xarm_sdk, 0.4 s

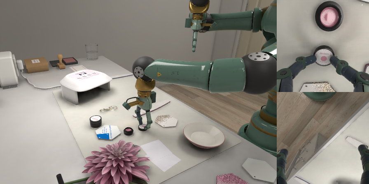R 357 18 196, 0 0 -100, 0 100 0, 83, tips 0 -49 96, 0 49 97. L 481 311 16, 0 0 -100, 71 -70 0, 15, tips 0 14 95, 0 -13 95. Camera 380 802 350, 21 -89 -41, -97 -24 2
right.set_servo_cartesian([357.1, 17.5, 196.1, -179.8, -0.1, -179.9])
right.set_gripper_position(850)
right.move_thumb(0.0, -49.5, 96.5)
right.move_index(0.0, 49.0, 96.9)
left.set_servo_cartesian([480.6, 311.1, 15.6, -179.8, 0.0, 45.5])
left.set_gripper_position(158)
left.move_thumb(0.0, 13.6, 94.9)
left.move_index(0.0, -12.7, 95.4)

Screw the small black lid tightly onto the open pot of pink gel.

right.set_servo_cartesian([357.2, 17.7, 196.2, -179.9, 0.0, -179.9])
left.set_servo_cartesian([491.6, 316.3, 52.6, -180.3, 0.1, 54.3])
left.set_gripper_position(0)
left.move_thumb(0.0, -6.1, 84.2)
left.move_index(0.0, 15.6, 75.8)
